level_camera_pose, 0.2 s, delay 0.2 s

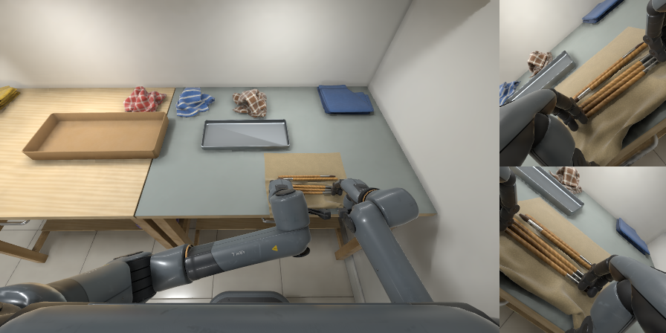R 283 607 295, 0 100 0, 0 0 100, 58, tips 17 10 123, 27 84 125, 6 84 124, -13 40 67. L 100 609 294, 0 100 0, 0 0 -100, 58, tips 17 -10 124, 27 -84 125, 6 -84 125, -13 -40 67. Base. Head 0 54. Camera 629, 0 81 58, 100 0 0
R571652324500600500500500600058t500500500i500500500m500500500r500500500 L525652323500600500500500400058t500500500i500500500m500500500r500500500 B500500500 E500500

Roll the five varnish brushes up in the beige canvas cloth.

R571652326500600500500500600059 L525652325500600500500500400059i500499500
